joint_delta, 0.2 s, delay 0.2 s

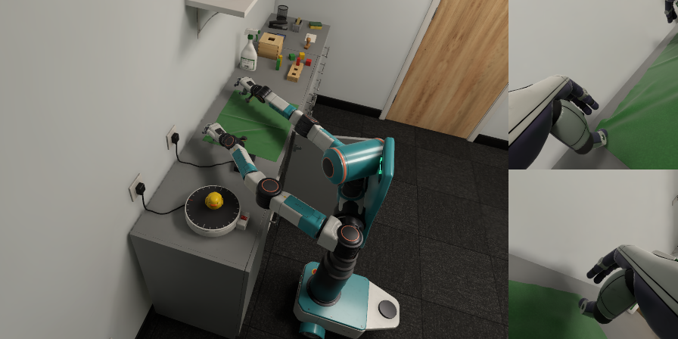R joints 90 45 -52 20 35 -16 24, 779 -701 905, 53 -37 -76, 62 -43 65, 35, tips 15 22 122, 23 73 123, 6 73 123, -9 31 78, -18 32 70. L joints 100 -15 -94 36 45 -22 50, 777 -275 901, 48 -32 -82, -67 46 -58, 35, tips 15 -22 122, 21 -72 123, 4 -72 123, -12 -73 120, -28 -75 108. Torso joints 225. Camera 303 941 2086, 13 -66 -74, -95 -28 9

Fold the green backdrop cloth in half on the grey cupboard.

R482537509587454452558501t500500500i500500500m500500500r500500499l500500501 L514517510541488473516501t500500500i500499500m500500500r500500500l500501500
